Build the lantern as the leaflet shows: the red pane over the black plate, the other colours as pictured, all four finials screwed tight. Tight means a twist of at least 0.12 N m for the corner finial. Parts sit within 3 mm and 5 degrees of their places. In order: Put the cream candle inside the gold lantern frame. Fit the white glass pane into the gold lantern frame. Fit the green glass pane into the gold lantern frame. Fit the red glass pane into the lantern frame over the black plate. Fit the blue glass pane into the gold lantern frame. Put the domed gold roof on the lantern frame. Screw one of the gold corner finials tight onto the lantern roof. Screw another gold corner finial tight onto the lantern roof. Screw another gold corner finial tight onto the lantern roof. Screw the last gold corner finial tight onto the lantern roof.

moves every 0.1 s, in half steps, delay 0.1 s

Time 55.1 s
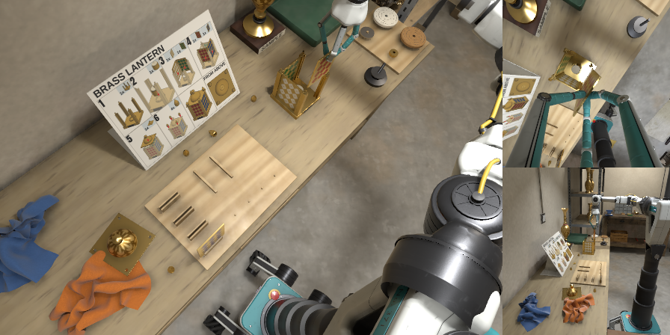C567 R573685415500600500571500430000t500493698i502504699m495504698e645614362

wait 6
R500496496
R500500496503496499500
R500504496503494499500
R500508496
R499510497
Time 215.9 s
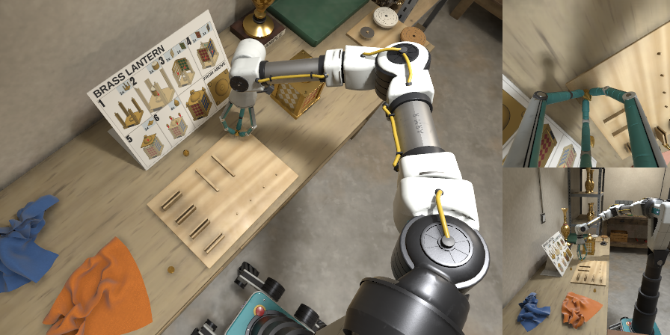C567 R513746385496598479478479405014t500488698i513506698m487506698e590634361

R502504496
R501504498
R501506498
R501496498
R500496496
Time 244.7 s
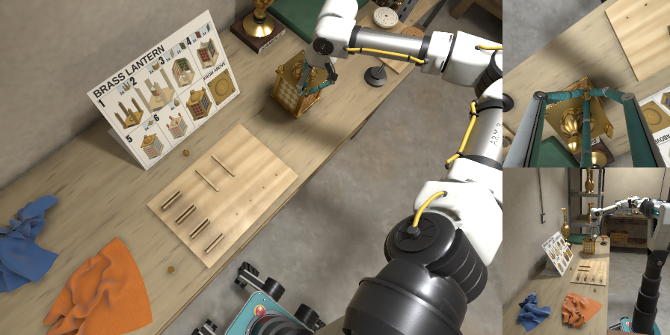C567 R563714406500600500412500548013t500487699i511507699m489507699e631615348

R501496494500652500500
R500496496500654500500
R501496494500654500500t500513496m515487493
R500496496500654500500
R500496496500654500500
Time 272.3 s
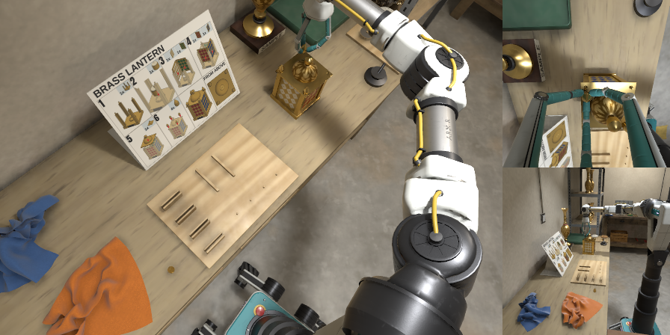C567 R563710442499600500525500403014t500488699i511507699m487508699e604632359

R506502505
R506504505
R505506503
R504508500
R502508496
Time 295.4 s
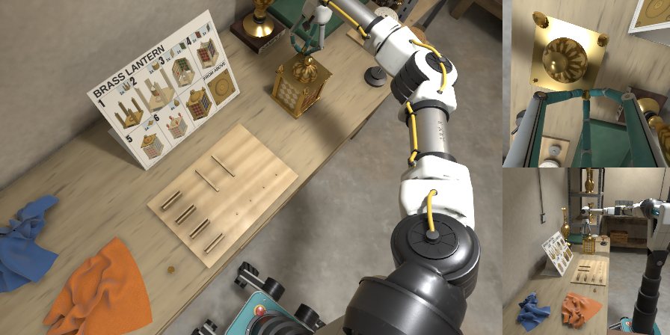C567 R563715444500600500449500586012t500487699i511507699m490507699e602636359

R500496496500554500500
R500494496500564500500
R500494496500562500500
R498494495500556500500i471480484m529478484
R498494495502550501500
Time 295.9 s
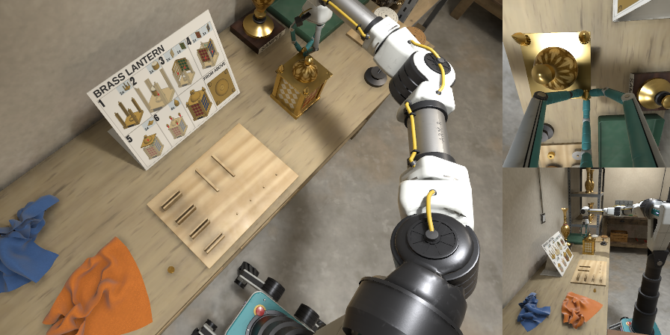C567 R564715444500600499485501599012t500487699i511507699m490506699e601637359

R498494495502546501500
R500494496500544500500
R500494496500544500500
R498494495500544500500
R498494495500544500500
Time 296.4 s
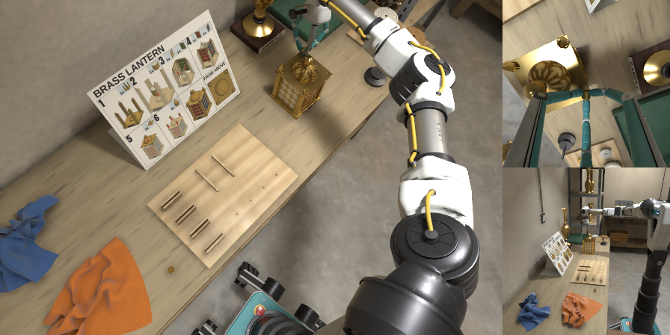C567 R564715444500600499519501598012t500487699i511506699m490506699e601637359

R498494495500544500500
R498494495500544500500
R498494495502544501500m528477484
R498494495502544501500
R498494495502544501500
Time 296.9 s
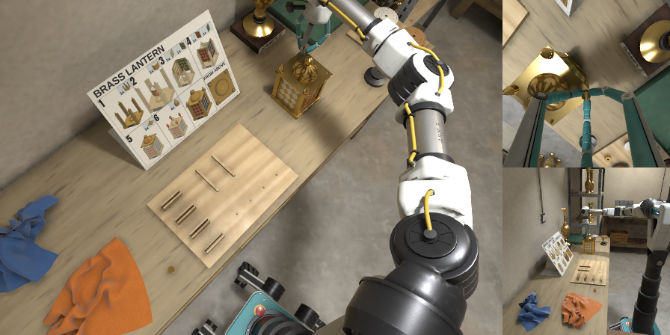C567 R564715444500600500550500587012t500487699i512505699m491507699e602638358

R497494496500544500500m526475484
R497494496499544502500i469483485e482500505
R497494496499544502500
R497494496500538500500m525474484
R497494496500530500500m525473484
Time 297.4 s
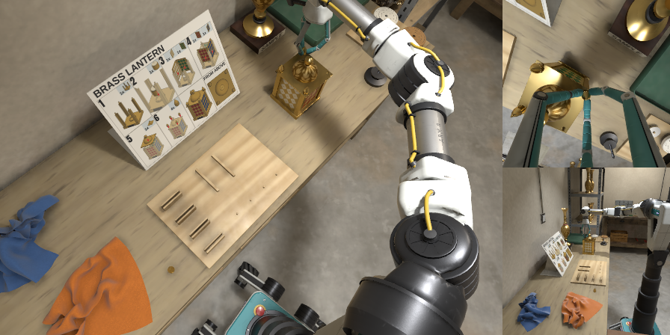C567 R564715444500600499574501567013t500487699i512505699m491508699e601638359

R497494496502520501500i467485484
R498496499502516501500i466485483m528484485
R499496497502516501500
R500496496500498500500m529486485
hold
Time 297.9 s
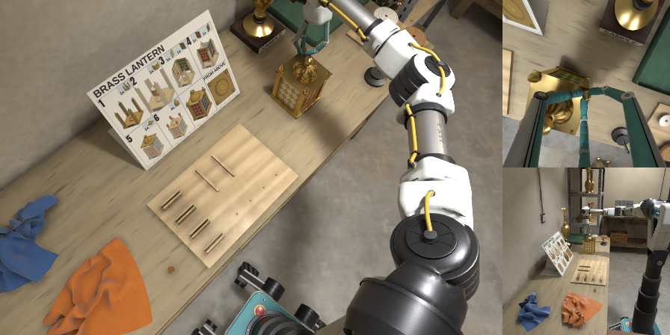C567 R564715444500600500583500555012t500488698i513505699m489501698e602638358

R502496496500492500500
hold
Rt500524490i466483483m530486485
hold
R502496496500494500500m530487485
R501496498500488500500t500519493i472486487m525490489
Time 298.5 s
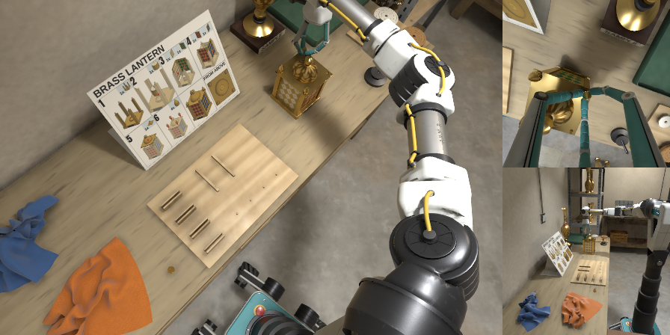C567 R564715443500600499581501558012t500488698i513506699m489502698e602638358

R501496498500486500500t500507497i489494496m510496496
R501496498500490500500t500499500i501500500m499500500
Rt500499500i501500500m499501500
Rt500499500i502501500m499501500
Rt500499500i502501500m499501500
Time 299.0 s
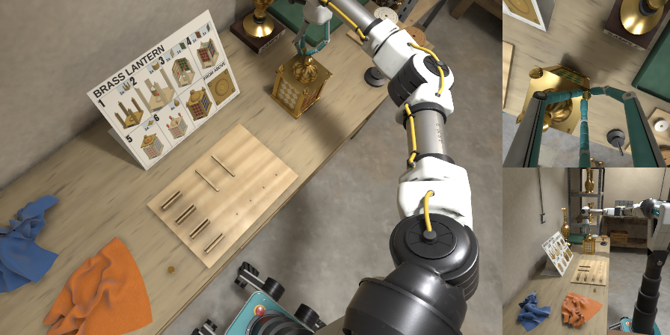C567 R564715444500600499577501564017t500486699i515507700m486502699e601638359

Rt500496500i504502500m496504500
Rt500493500i504503500m495507500
Ri502503500
R501496494502496501500t500498501i500501500m499503501
R500496496502468501500i499500500
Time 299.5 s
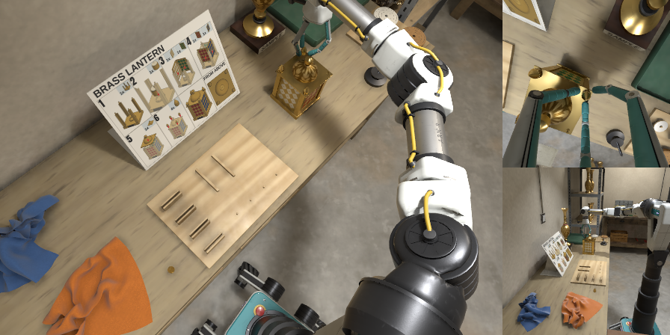C567 R564715444500600499577501564030t500478699i519510700m481509699e601638359

R499494497503434499500m501501500
R499494497503430499500
R499496497501450498500t500502500i498499500m502500500
R502496496500478500500t500506500i495497500m504498501
Rm504498500
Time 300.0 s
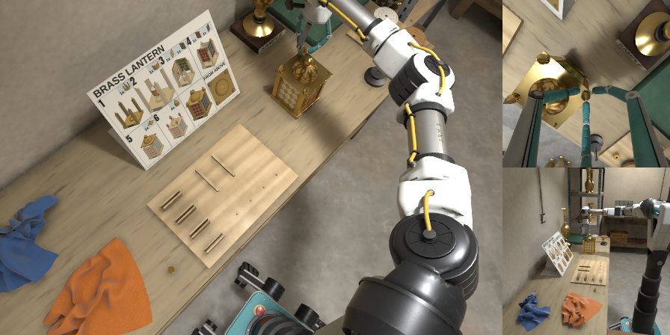C567 R563715444500600500550500587026t500480700i517510700m483510699e601638359

Rt500506500i495497500m505497500
Rt500501500i495498500m505497500
Ri495497500
Rt500509497i490495496m509495496
Rt500520493i479488490m520488490
Rt500528488i469482483m531482483
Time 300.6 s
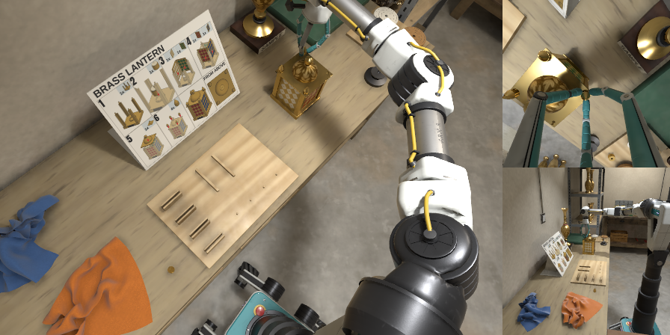C567 R563715444500600500548500587013t500486699i511506700m489507699e601638359

R501496494t500528488i469481483m531481483
Rt500527489
Rt500526489
hold
hold
Rt500525490i468484484
hold
R503494495
R504494496
Ri467485483m530479483
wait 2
R504494496500508500500
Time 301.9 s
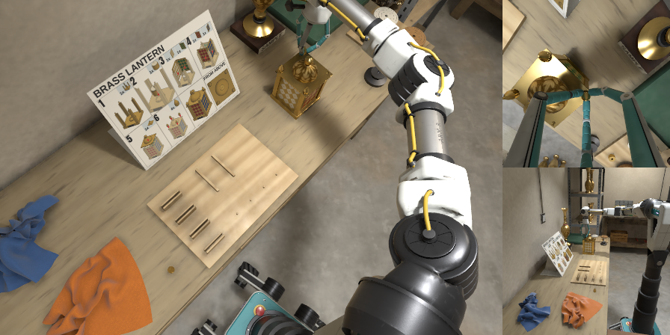C567 R563715444500600500548500588012t500487699i511505699m489507699e602638359

R504494496500528500500
R503494495500546500500
R503494495500552500500
R503494495500550500500i465488483m528477484
R502494496500548500500
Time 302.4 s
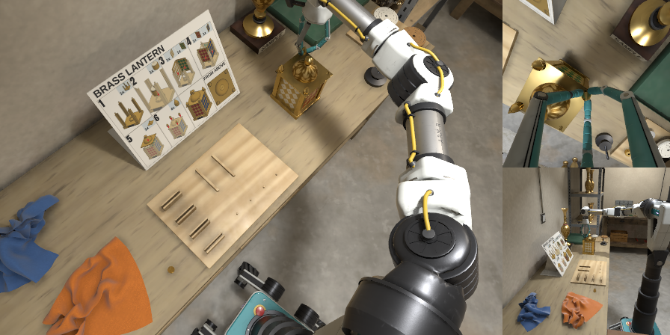C567 R564715444500600500570500571012t500487699i513502699m492509699e601638358

R502492496502546501500i463491483m525474484
R502492496503546499500i462493483m524473484
R502492496503542499500i461495483m522471484
R501496494500492500500
Rm520470485
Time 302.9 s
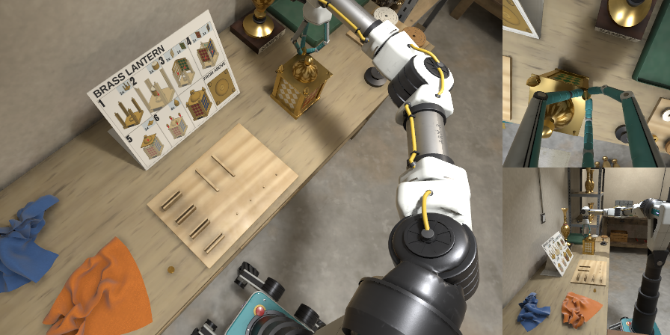C567 R564715444500600500586500551012t500487699i513503699m494510698e602639358

Ri461493482m520469484
hold
Ri464488482m520469484
R501496494500498500500
R501496494500488500500t501525490i465487482m520468484
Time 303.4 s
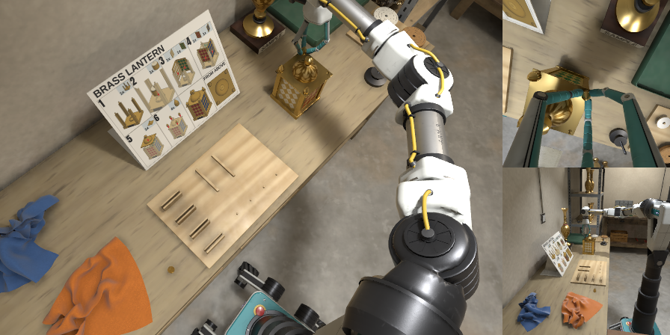C567 R564715444500600500580500560012t500487699i510507699m492509698e602639358

R501496494500478500500t500518494i475490489m516478490
R499496493500478500500t500506499i493497498m505494498
R499496493500486500500t500499500i501500500m500501500
Ri501501500m499501500
Rt500498500i501501500m499501500
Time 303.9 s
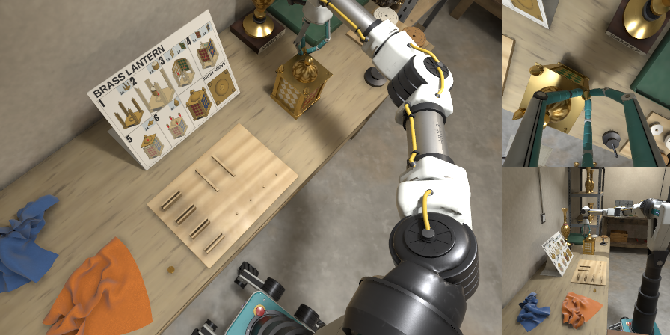C567 R564715444500600500573500569016t500485699i512509700m491511699e601639358

Rt500498500i501501500m498500500
Rt500494500i506503500m494502500
Rt500495500i506502500m492501500
Rm494500500
Rm497499500
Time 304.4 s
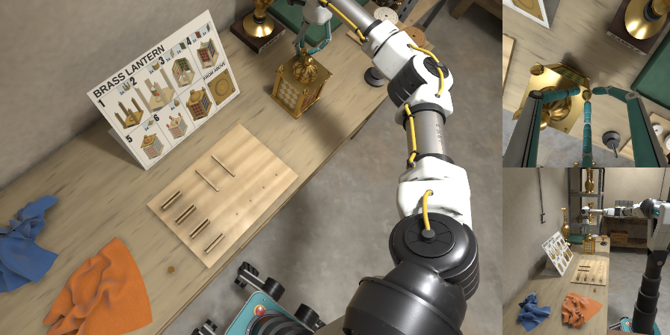C567 R563715444500600500573501569029t500479699i518511700m483512699e601639358

hold
hold
R500496496m499500500
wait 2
R500474496
R496450494500498500500t500498500i501500499m499500500
R476430486500494500500
R449428473500490500500i501500500
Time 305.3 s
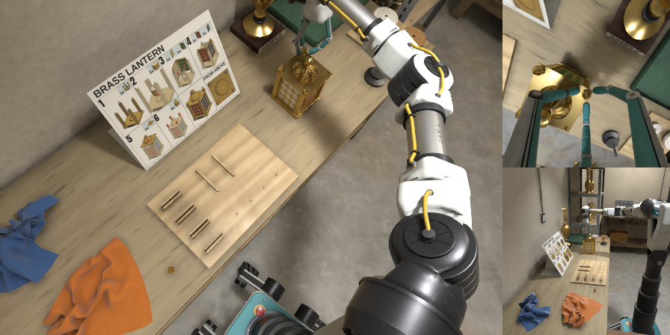C567 R563710444500600500572501569032t500478699i519511699m481511699e602637359

R417444455500486500500
R396464440500482500500
R385484425500480500500e479512503
R385496417500478500500e481512502
R389502409500478500500
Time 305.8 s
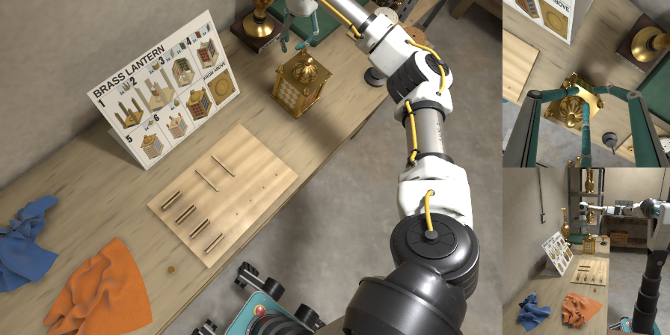C567 R542702432500600500562500578033t500477699i520511700m480511699e599637359

R393506405499476502500
R398510400499476502500
R402514396499476502500
R406516391500476500500
R411518387498476499500
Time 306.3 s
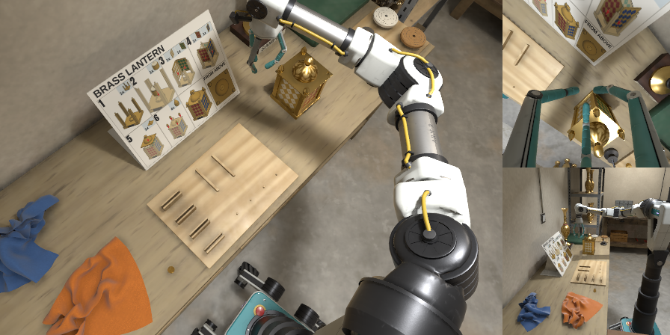C567 R522704414500600500549500587033t500477699i520511700m480511699e596642359

R414518386498476499500e472524497
R419518384497476501500
R422518381499474502500
R426520379499474502500
R430522376500474500500
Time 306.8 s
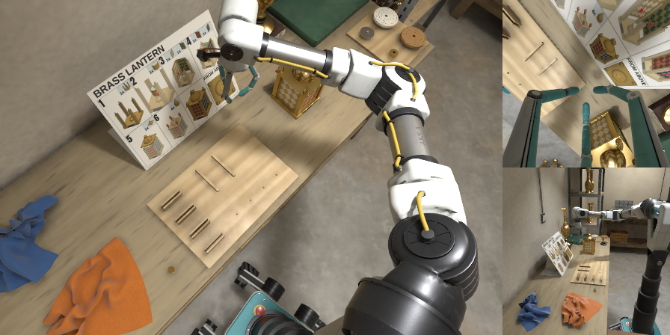C567 R504709390500600500533500595033t500477699i520511700m480511699e589648358

R432524375500474500500
R435524374500474500500
R440522372500474500500e453532490
R444524370498474499500e454532489
R446524371500474500500e451532487
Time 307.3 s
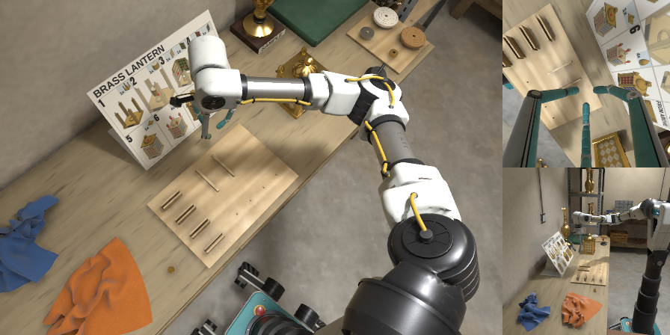C567 R490714364500600500514499599033t500477699i520511700m480511699e579655356

R447524367499474502500
R452526367500474500500
R455526366498476499500
R457528365500476500500
R460528364500476500500e440534473
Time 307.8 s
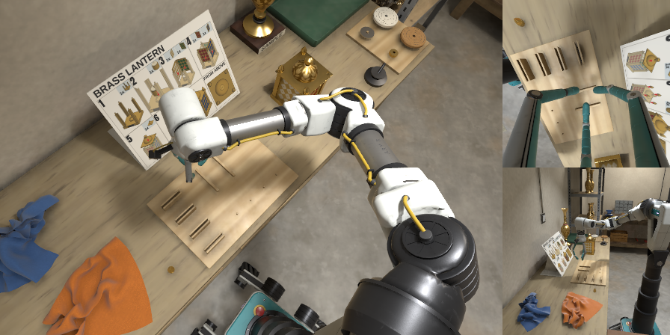C567 R479720336500600500495500600033t500477699i520511700m480511699e566664351

R463528363499476502500e440514482
R466528365500476500500e436510480
R469528364500476500500e436518471
R472530362500478500500e435532459
R475532361499478502500
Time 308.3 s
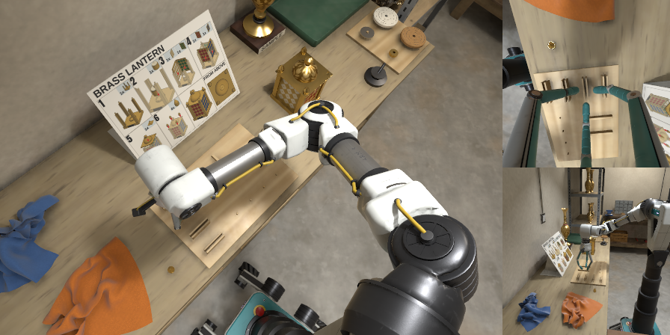C567 R472727308500600501478500597033t500477699i520511700m480511699e551669345

R479536362497478501500
R482538369498480499500
R487542386500482500500
R491542411500486500500
R495536446
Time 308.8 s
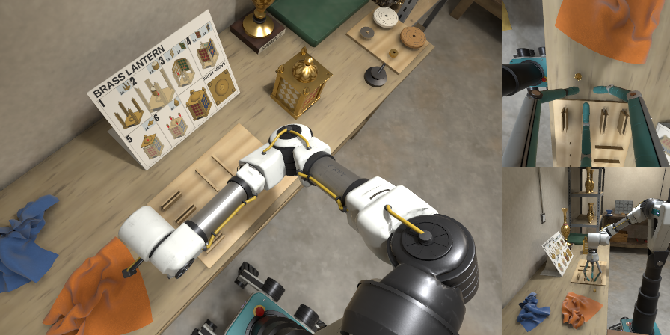C567 R467735281500600500463500593033t500477699i520511700m480511699e539677333

R499526475
R501516494
R501510498
hold
hold
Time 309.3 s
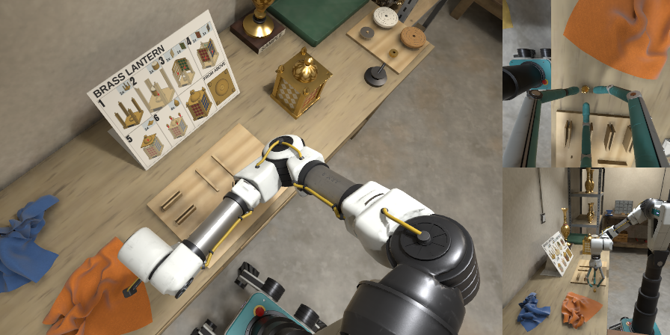C567 R467740276500600500461500592033t500477699i520511700m480511699e539679331

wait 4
R500500500
hold
hold
hold
R503514499
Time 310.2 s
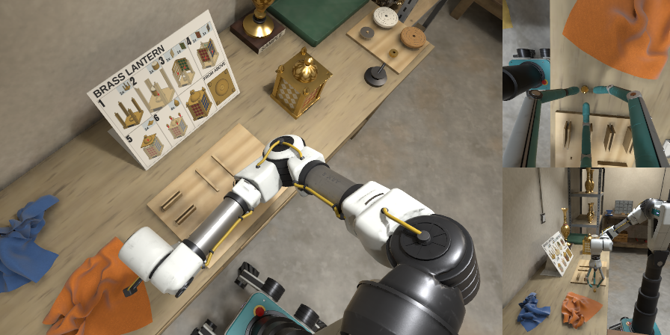C567 R467740277500600500461500592033t500477699i520511700m480511699e539679331

R504530500502498501500e512504504
R506546501e515508501
R504552500e514510498
R503548499
R501538498
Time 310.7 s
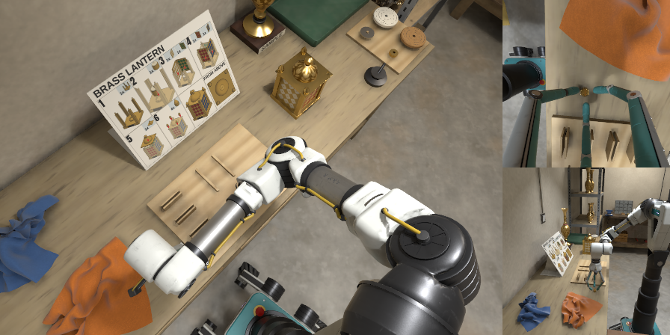C567 R468749277500600500461500592033t500477699i520511700m480511699e541681330

R501522498
hold
R500502496
hold
Rt500504500i496498500m504498500
hold
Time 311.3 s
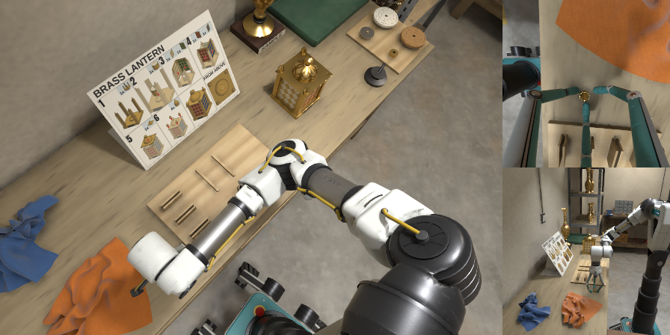C567 R468752277500600500460500592033t500477699i519512699m480511699e542682330

Rt500504500i496497500m504498500
R501500498t500504500i496497500m504498500
Rt500504500i496497500m504498500
Rt500504500i496498500m504498500
Rt500499500i496498500m504498500
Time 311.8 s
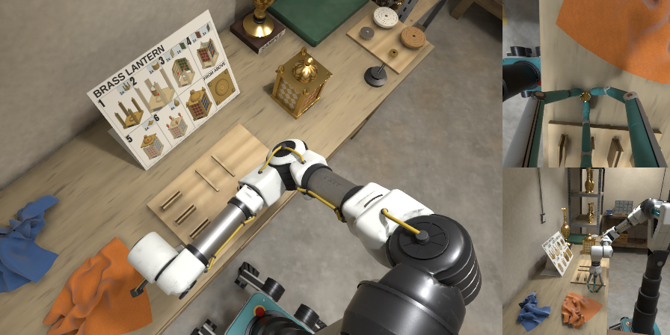C567 R468752277500600500460500592019t500484699i513507699m486508699e542682330

Rt500499500i496498500m499500500
R501496498t500501500i499500500m501499500
R504476502500496500500t500508498i493496497m508495497
R509452509500490500500t500513496i486492494m516491494
R526430533500476500500t500515494i481489491m520489491
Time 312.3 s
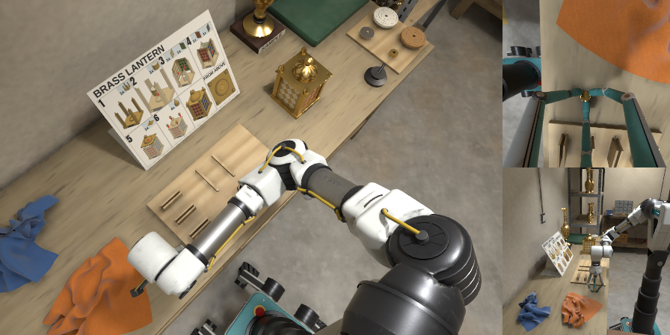C567 R468750277500600500459500591015t500485699i511506699m487507699e542681331

R549424560500464500500m519489492
R565424581500452500500t500514495i482489492e568434585
R575430593500446500500e582424587
R577436596501444498500
R579440597501442498500
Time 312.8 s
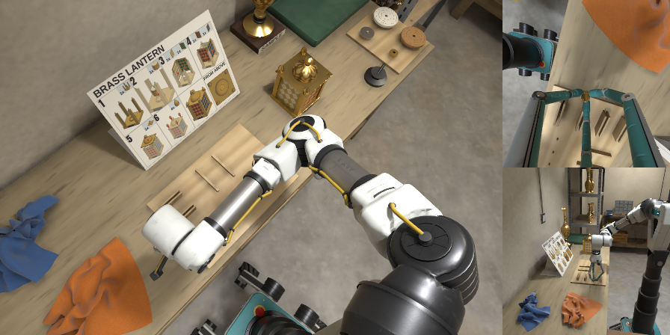C567 R479736292499600500434499575013t500486698i509507699m488507699e556668347

R579442597501440498500
R578444599501438498500
R580446600501438498500
R580448600501438498500t500513496i484488493
R582450601501436498500
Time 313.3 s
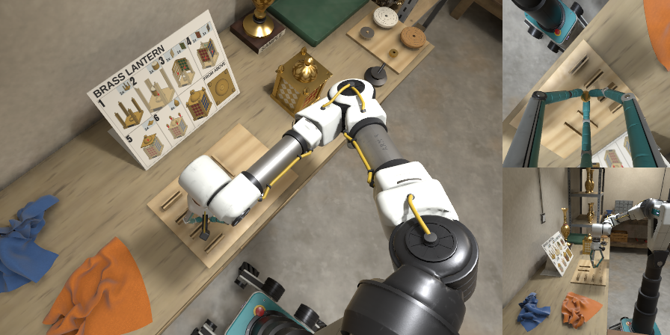C567 R496724313499600500408499540013t500486698i509507699m488507699e579651358

R582452601501434498500
R582454601501434498500
R581452602501434498500
R581454602501432498500
R581456602501432498500
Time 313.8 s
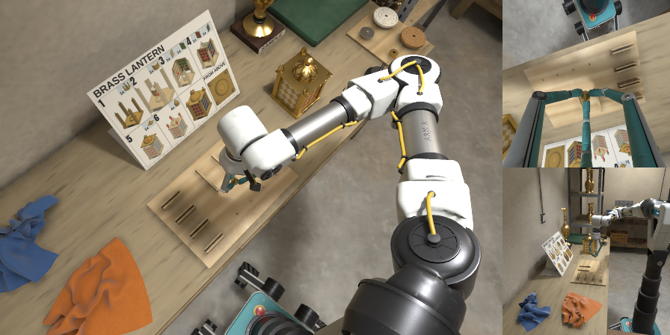C567 R513714336500600500400500493013t500486699i510506699m489507699e604635358

R583458603501432498500
R583458603501432498500
R585460604501432498500
R583462603503432499500
R583464603503432499500
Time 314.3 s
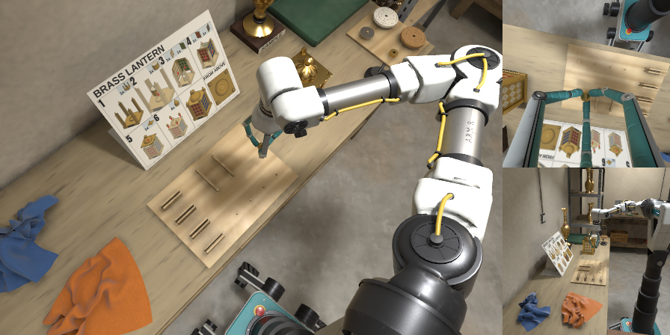C567 R531706358500600500416500446013t500486699i510506699m489507699e623622352

R585466604503432499500
R584466606501434498500
R585468604501434498500
R584472606500434500500
R586474605502436501500
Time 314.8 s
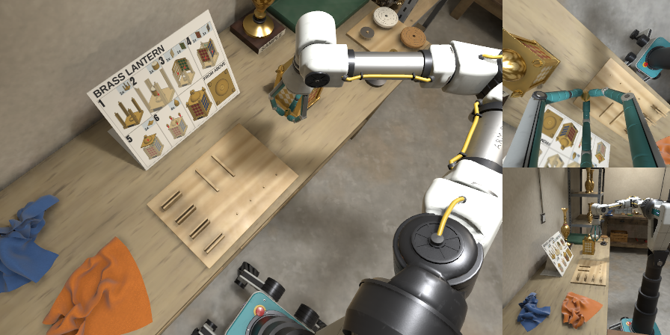C567 R549700381500600500451500413013t500486699i510506699m489507699e634615346

R586480607503436499500e520492487
R586482605503438499500e510500494
R586490607503440499500
R586498607501442498500
R585514604501444498500i484487493
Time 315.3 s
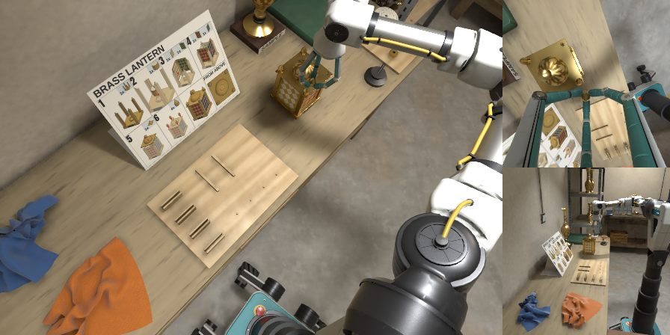C567 R567697405499600500494500400013t500486699i510506699m489507699e636614344

R579530597503446499500
R561548575503452499500
R540558546503462499500
R519550520
R506534505503490499500
